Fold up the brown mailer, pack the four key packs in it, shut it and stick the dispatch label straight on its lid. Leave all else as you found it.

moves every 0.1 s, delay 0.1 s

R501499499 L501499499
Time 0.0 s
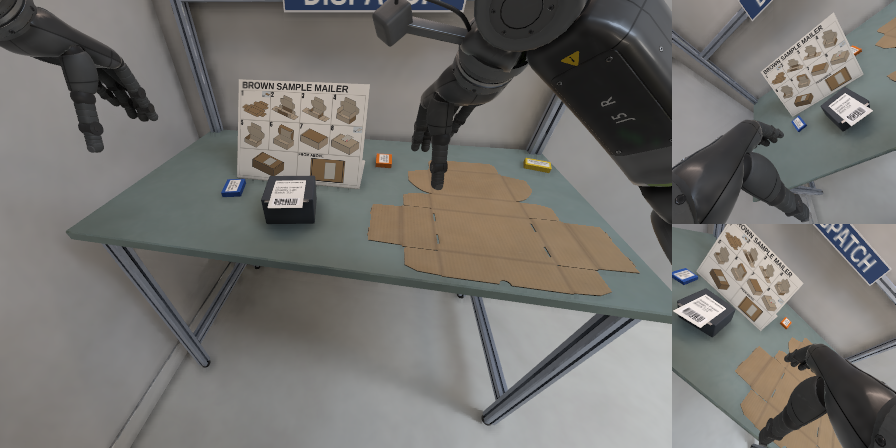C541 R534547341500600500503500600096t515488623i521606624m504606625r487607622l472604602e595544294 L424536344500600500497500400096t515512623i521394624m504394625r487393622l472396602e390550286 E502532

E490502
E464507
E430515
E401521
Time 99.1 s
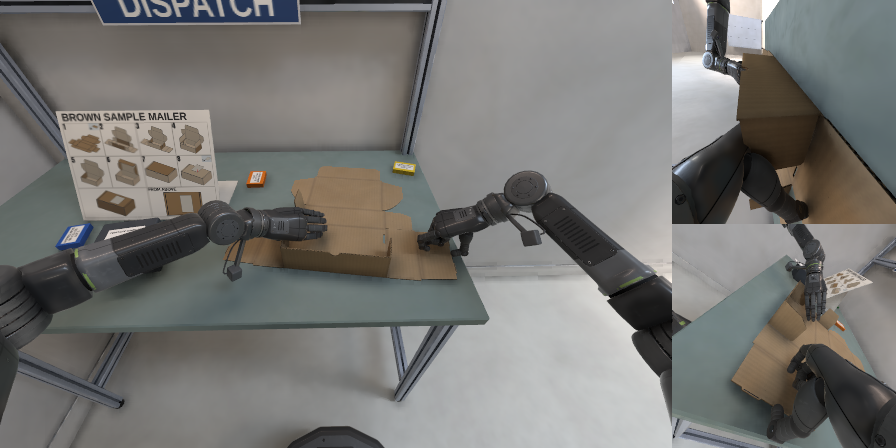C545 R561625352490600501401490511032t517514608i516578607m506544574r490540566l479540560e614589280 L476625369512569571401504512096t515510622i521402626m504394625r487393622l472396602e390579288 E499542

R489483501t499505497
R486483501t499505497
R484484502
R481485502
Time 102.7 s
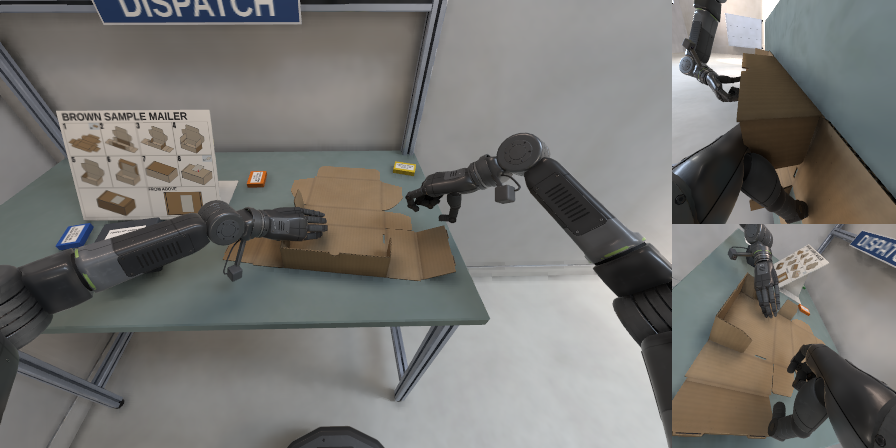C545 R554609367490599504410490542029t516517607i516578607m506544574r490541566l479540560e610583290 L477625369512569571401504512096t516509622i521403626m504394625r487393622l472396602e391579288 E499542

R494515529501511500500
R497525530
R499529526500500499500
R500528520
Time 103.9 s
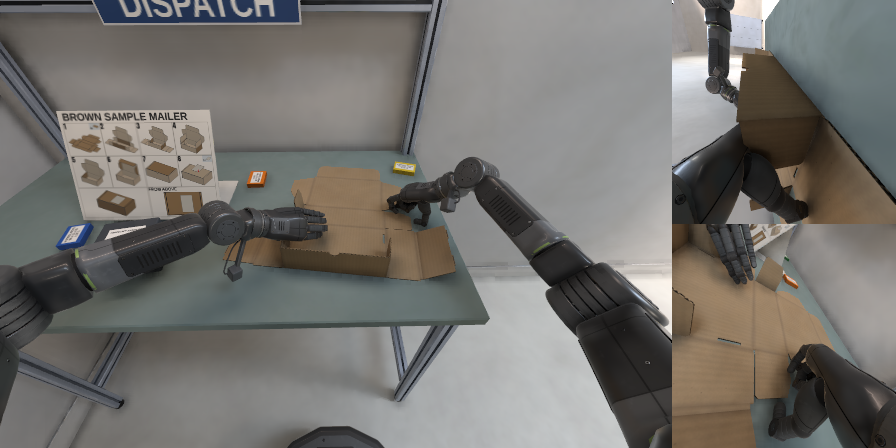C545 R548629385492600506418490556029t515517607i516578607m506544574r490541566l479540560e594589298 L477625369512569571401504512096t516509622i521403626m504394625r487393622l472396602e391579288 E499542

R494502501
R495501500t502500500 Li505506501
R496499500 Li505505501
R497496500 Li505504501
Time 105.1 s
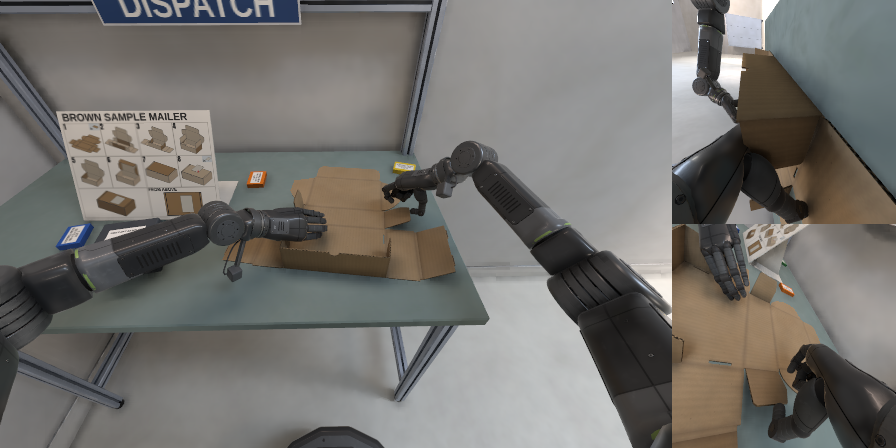C545 R543618386492600506418490556030t516516607i516578607m506544574r490541566l479540560e594584301 L476625369512569571401504512096t516509622i521403626m504394625r487393622l472396602e391579288 E499542

R518511499t500500499
R520529499t498499500 Li505506501
R510531500
R499523501 Li505506502
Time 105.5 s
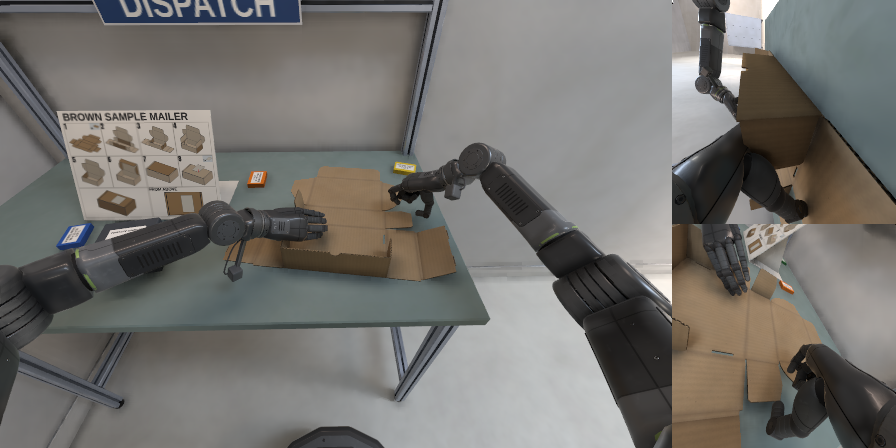C545 R549623385492600506418490556029t517517607i516578607m506544574r490541566l479540560e596586299 L477625369512569571401504512095t516509622i521402626m504394625r487393622l472396602e391579288 E499542

R489511502 Li505507502
R485504502
R486499502
R489498501
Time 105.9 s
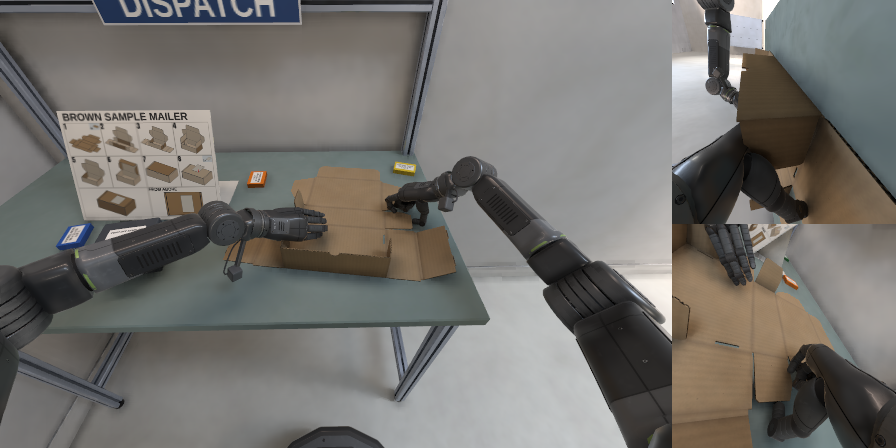C545 R546629386492600506418490556030t516516607i516578607m506544574r490541566l479540560e594589299 L477625369512569571401505512095t515509622i521403626m504394625r487393622l472396602e391579288 E499542

R489493501
R488486501
R485481501t503502499
R485479502 Li505504501
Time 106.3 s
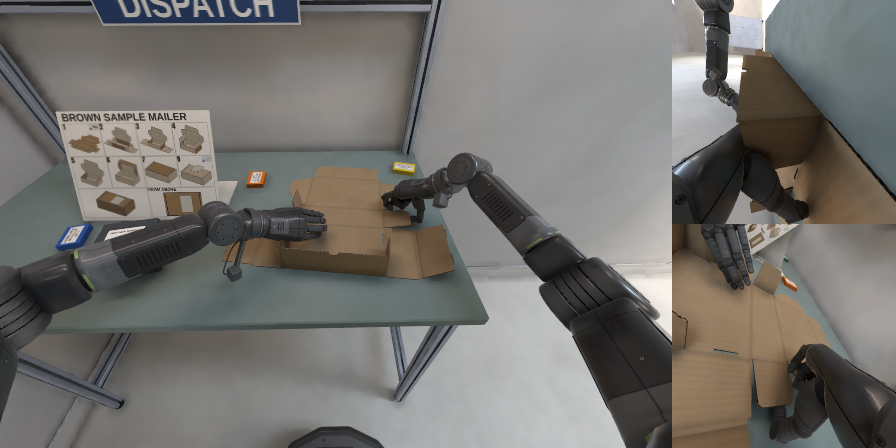C545 R543626386492599506418490556030t515515607i516578607m506544574r490540566l479540560e592588300 L476625369512569572401505512095t516509622i521405627m504394625r487393622l472396602e390580287 E499542

R483479503e496489507 Li505504501
R478481503 Li505503500
R473485504 Li505502500
R471490504 Li505503501
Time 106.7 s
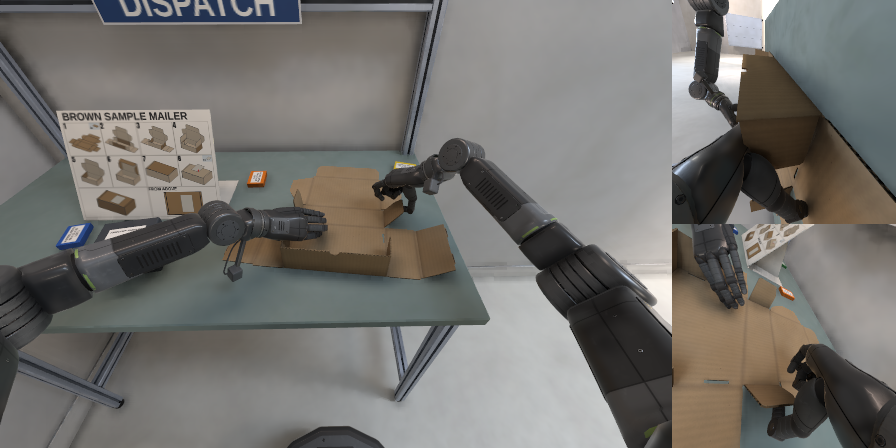C545 R536618387492600506418490556029t516516607i516578607m506544574r490541566l479540560e590584303 L477625369512569572401505512095t516509622i521404627m504394625r487393622l472396602e391579287 E499542

R470498504
R471504504 Li505504501
R472510503 Li506501500
R475515503
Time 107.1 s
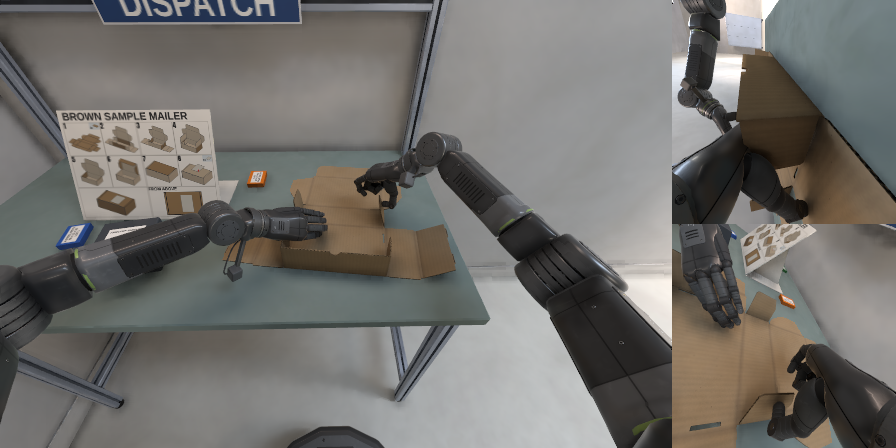C545 R524617388492600505418490556029t516516607i516578607m506544574r490541566l479540560e583583306 L477625369511569572401504512094t516508622i521403627m504394625r487393622l472396602e391579287 E499542

R479521503 Li505502501
R484523502 Li505503501
R490520502t500499500 Li506502500
R496513501 Li506500500
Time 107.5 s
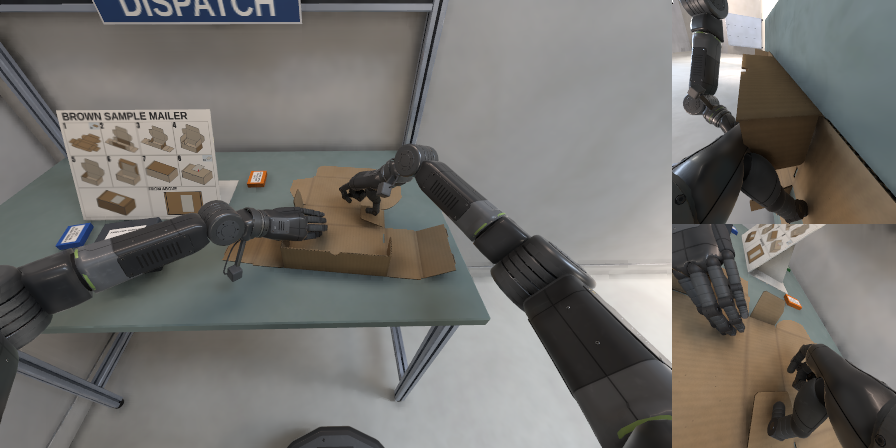C545 R514625389492600505418490556029t516517607i516578607m506544574r490541566l479540560e574586307 L477625369511569572401504512094t516508622i521403627m504394625r487393622l472396602e391579287 E499542

R505493500t499499500 Li506501500
R514479498 Li505502501
R523471498
R526477497e522490497
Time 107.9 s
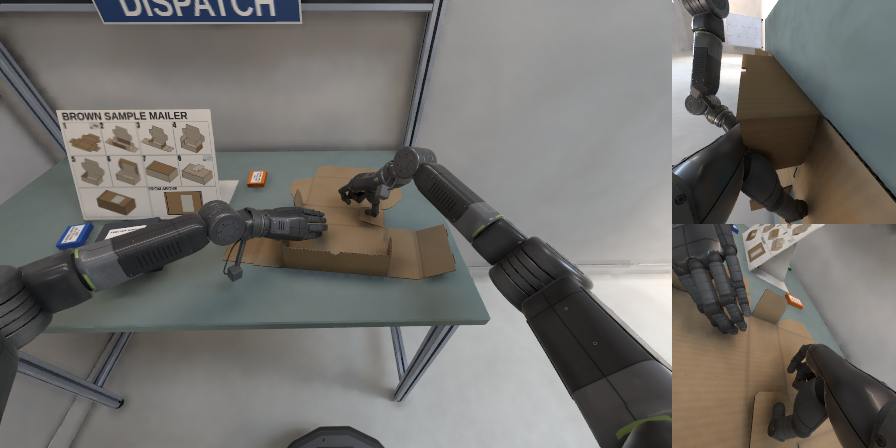C545 R516623389492600506418490556029t516516607i516578607m506544574r490540566l479540560e577585307 L477625369511569572401504512095t515508622i521403626m504394625r487393622l472396602e391579287 E499542

R517488498 Li506500500
Li506499499
Li506498499
hold
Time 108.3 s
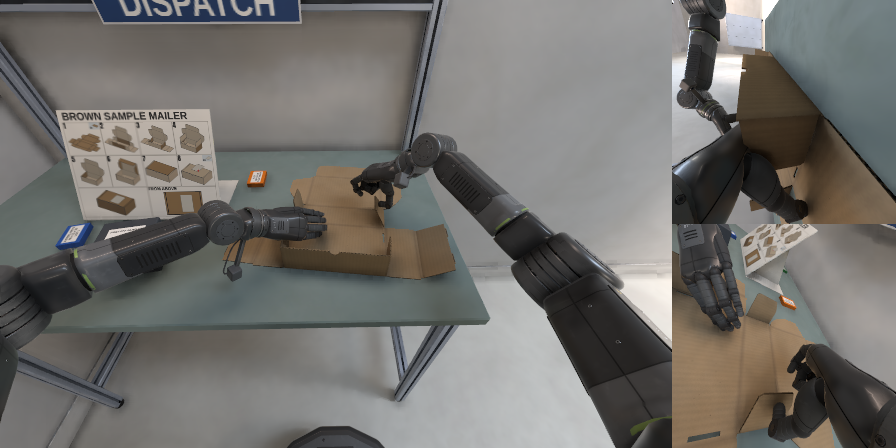C545 R523616388492599506418490556030t515516607i516578607m506544574r490540566l479540560e582582306 L476625369512569572401505512095t515508622i521403626m504394625r487393622l472396602e391579287 E499542

hold
Rt501500500 Li506500500
Li506501501
Li506502501
Li506503501
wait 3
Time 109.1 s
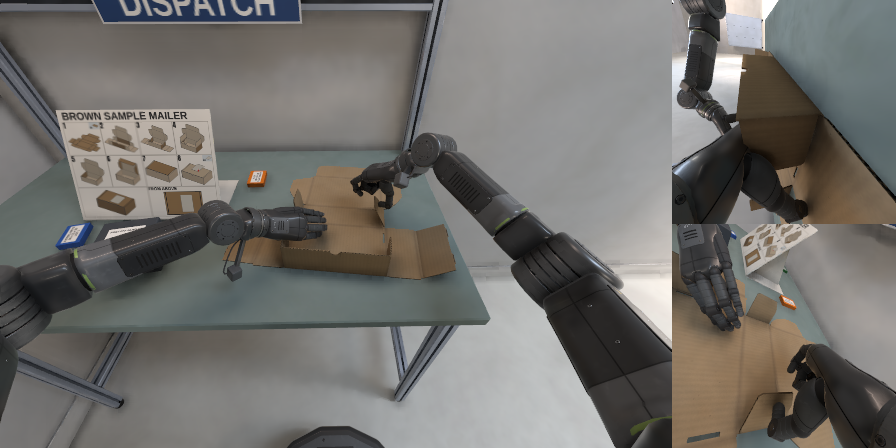C545 R523616388492600506418490556030t516516607i516578607m506544574r490540566l479540560e582582306 L477625369512569572401505512095t515508622i521403626m504394625r487393622l472396602e391579287 E499542

hold
hold
Li505503501
hold
hold
Rt499500500
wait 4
Li506502500
hold
hold
hold
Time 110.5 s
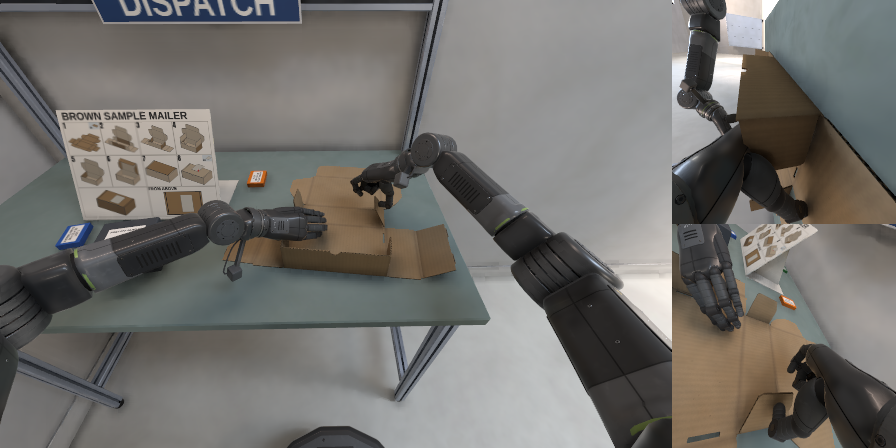C545 R523616388492600506418490556030t515516607i516578607m506544574r490540566l479540560e582582306 L477625369512569572401505512095t515509622i521402626m504394625r487393622l472396602e391579287 E499542

hold
Li506504501
hold
Li505505501
hold
Li505506501
Li505506502
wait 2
Rt501500500
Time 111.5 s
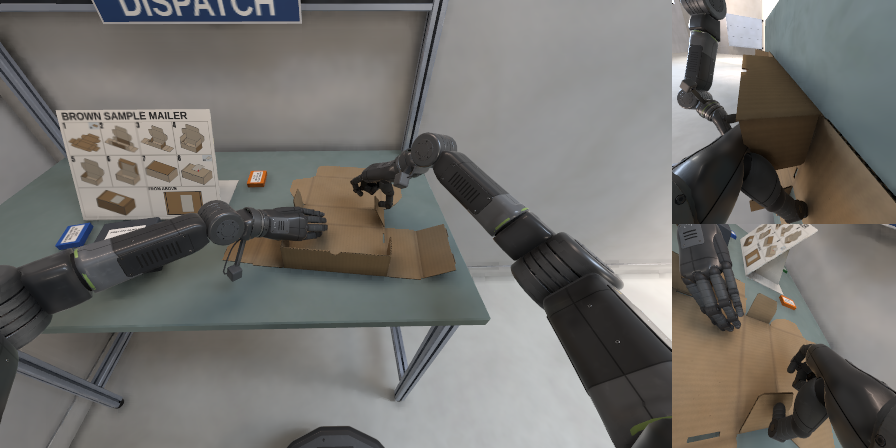C545 R523616388492600506418490556030t516516607i516578607m506544574r490540566l479540560e582582306 L477625369512569572401505512095t515509622i521403627m504394625r487393622l472396602e391579287 E499542

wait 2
Li506504501
hold
Li506503500
Li506502500
hold
Li506502501
hold
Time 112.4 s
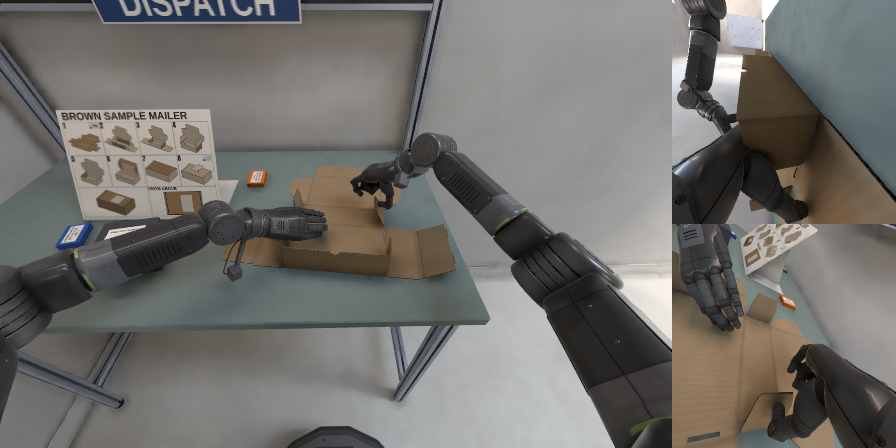C545 R523616388492600506418490556030t516516607i516578607m506544574r490540566l479540560e582582306 L477625369512569572401505512095t515509622i521403626m504394625r487393622l472396602e391579287 E499542

hold
Li506503501
hold
Rt500501500 Li506502500
Li506501500
Li506500500
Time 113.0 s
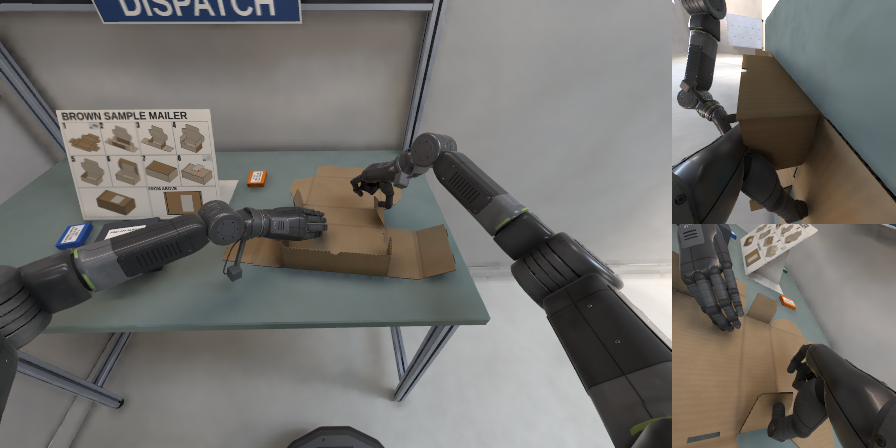C545 R523616388492600506418490556029t516516607i516578607m506544574r490540566l479540560e582582306 L477625369512569572401505512095t515509622i521403626m504394625r487393622l472396602e391579287 E499542

Rt499500500
hold
hold
hold
Rt501500500
hold
hold
hold
Li506500500
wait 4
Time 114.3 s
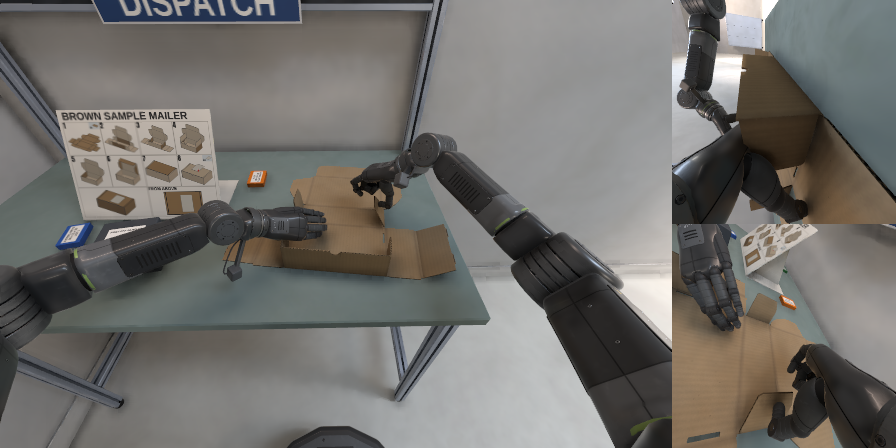C545 R523616388492600506418490556029t516516607i516578607m506544574r490540566l479540560e582582306 L476625369511569572401504512095t515508622i521402626m504394625r487393622l472396602e391579287 E499542

hold
Li506501500
hold
hold
Li506502501
hold
Li506503501
hold
hold
Li506503501
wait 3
Li506504501
Li506503501
hold
Li506502500
Li506501500
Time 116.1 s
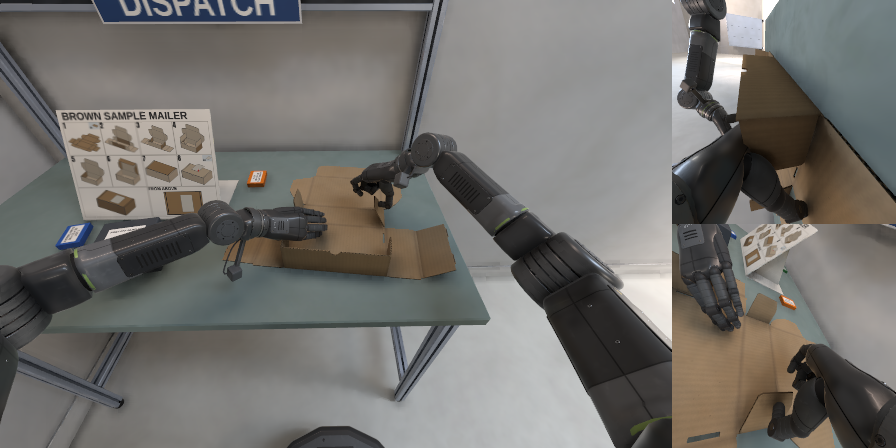C545 R523616388492600506418490556029t516516607i516578607m506544574r490540566l479540560e582582306 L477625369512569572401505512095t515509622i521403627m504394625r487393622l472396602e391579287 E499542

Li506500500
hold
R502500500500499500500t500505499i500497500
R507499498498493499500t501506499i501491500 L499514499
R512499496496487497500i501495500 L499515499
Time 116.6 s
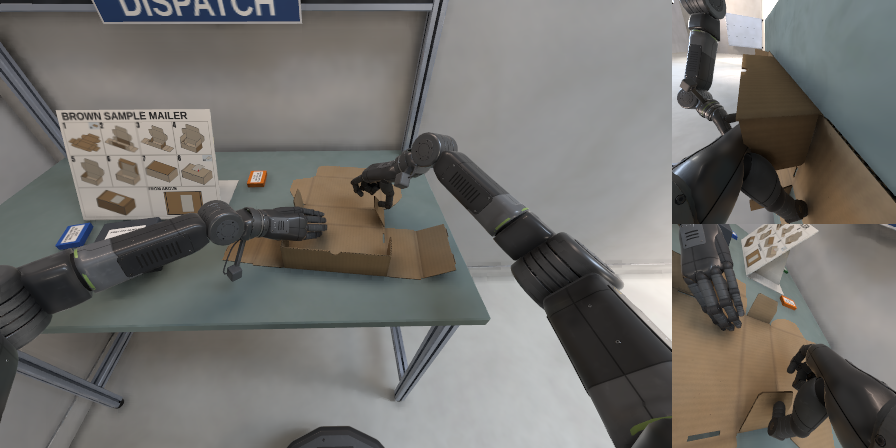C545 R523617388492600505417490554026t516519607i516576607m506544574r490540566l479540560e583582306 L477625369512569572401505512095t515508622i521402626m504394625r487393622l472396602e391579287 E499542

R514498495495484496500t500503500i500495500 L499516499
R514499495494483497500i500496500
R514499495494483497500t500501500
R512499495495485497500t500503500
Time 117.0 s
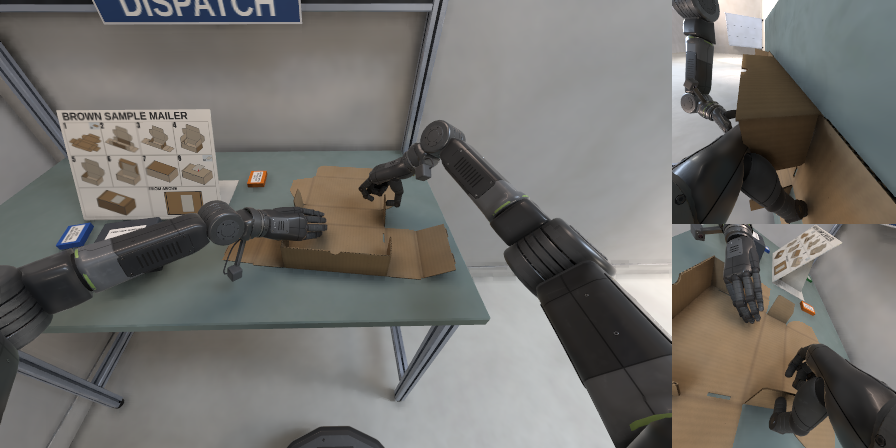C545 R529616385496600497406498534018t516523606i517568607m506544574r490540566l479540560e579578309 L477625369512569572401505512095t515508622i521402626m504394625r487393622l472396602e391579288 E499542

R508499497497491498500t500501500i500499500
Rt501504499i501495499m500500498r500500498l500500499 Li506500500
Rt501500500i500499500m500499500r500499500l500499500
Rt500503499i500497499m500500499r500500499l500500499
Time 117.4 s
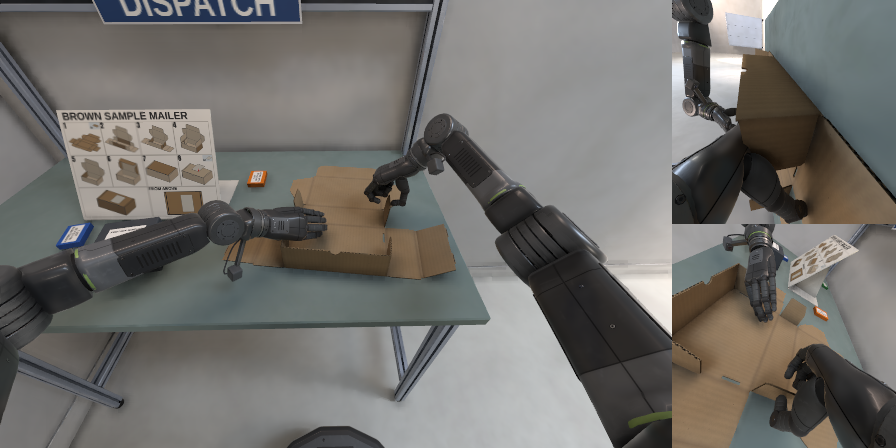C545 R532616384499600493403501523013t517526606i518565607m506543574r490540565l478539559e575574311 L477625369512569572401505512095t515508622i521402626m504394625r487393622l472396602e391579288 E499542

Rt500501501i500498501m500500501r500500501l500500501 L499516499
Rt500504501i500496501
Rt500504501i500496501 Li506501500
Rt501505500i501495500
Ri501494500
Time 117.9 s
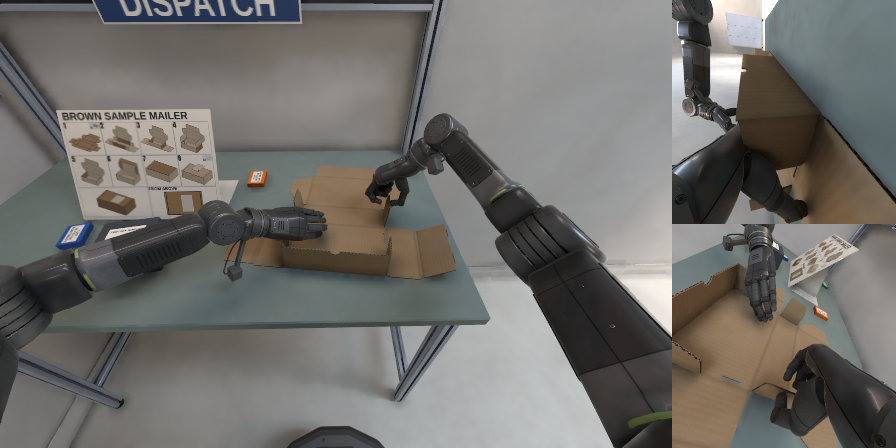C545 R532616384499600493403501523008t517529607i518562608m506543574r490540566l478539560e575574311 L477625369512569572401505512095t515508622i521402626m504394625r487393622l472396602e391579288 E499542

Rt500503500i501494500 Li506502501
Rt500503500i501495500
Ri501495499 Li506503501
Rt500501498i500497498m500500499r500500499l501500499 Li506503501
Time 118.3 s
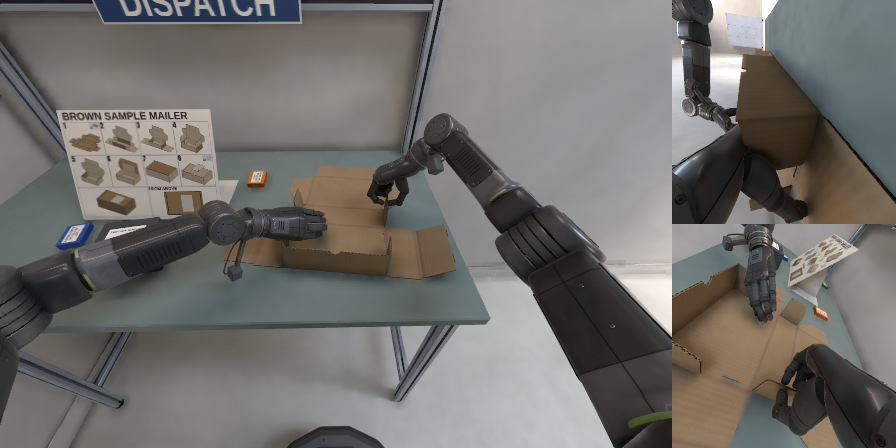C545 R532616384499600493403501523001t518534607i519555608m506543574r490540566l478539560e575574311 L477625369512569572401505512095t515508622i521402626m504394625r487393622l472396602e391580288 E499542

Rt501505496i501495496m500500497r500500497l501500497
Rt501509494i501493494m500500497 Li506503501
Ri501494496m500500497r500500497l501500497
Rt501509496i502492496m500500497r500500497
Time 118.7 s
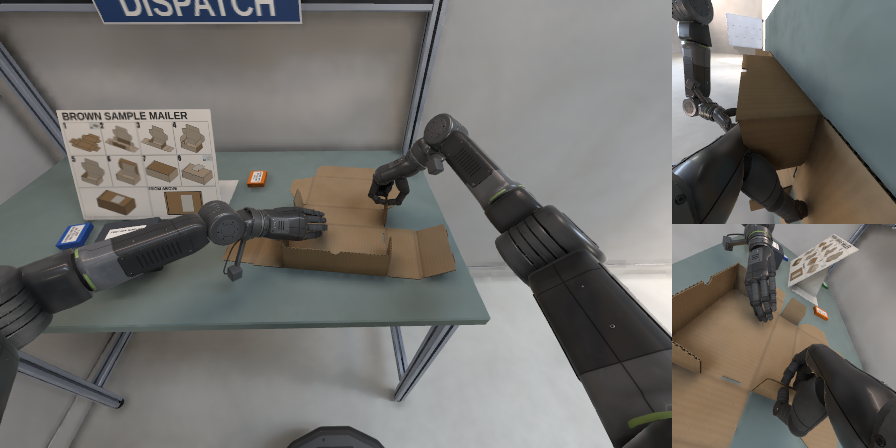C545 R532616384499600493403501523000t518536605i520551606m506544572r490540564l479539557e575574311 L477625369512569572401505512095t515509622i521403626m504394625r487393622l472396602e391580288 E499542

Rm500500497r500500497l500500498 Li506503501
Ri502491496m500500497r500500497l500500498
Rt501510495m500500497r500500497l500500498 Li506502500
Li506501500
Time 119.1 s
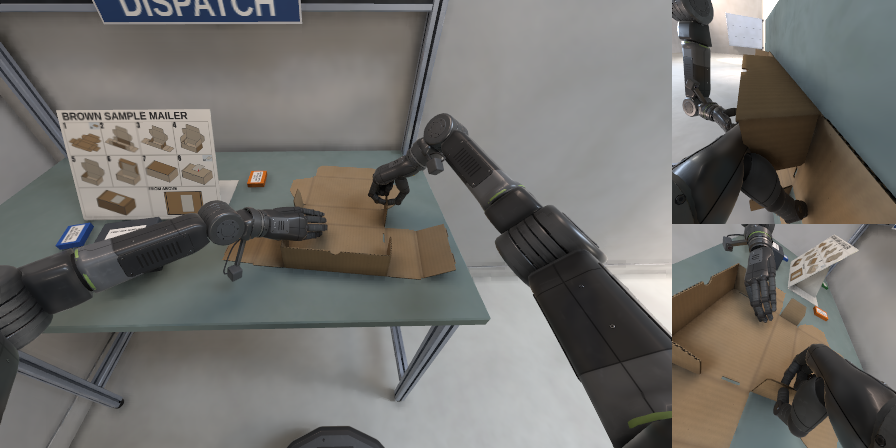C545 R532616384499600493403501523000t518536605i519551606m506544568r491540560l479539555e575574311 L477625369512569572401505512095t515509622i521403627m504394625r487393622l472396602e391580288 E499542

Ri502492495m500500497r499501498l500501498
Li507501500
hold
Rm500501498r500501499l500501499
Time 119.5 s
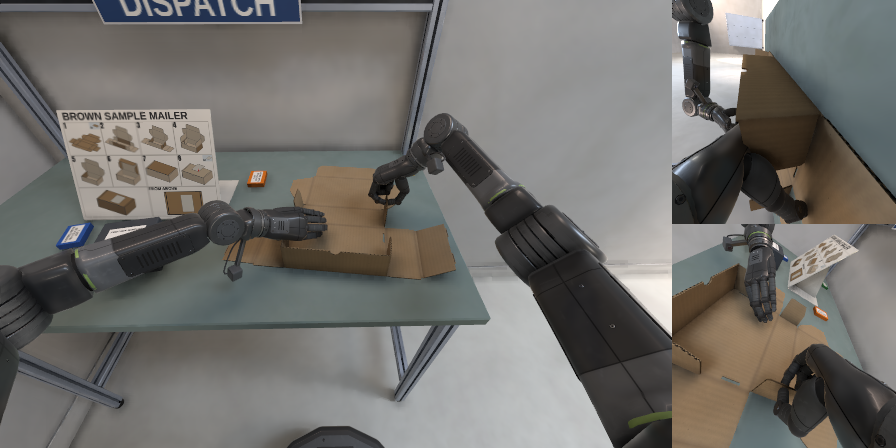C545 R532615384499600493403501523000t518536606i519550607m506544564r490541557l479540552e575574311 L477625369512569572401505512095t515508622i521402626m504394625r487393622l472396602e391580288 E499542

hold
Li506503501
R501500500503500499500t501510495r500501499l500501499
R500498497508500499500 Li506504501
R500497493513500499500 Li506504501
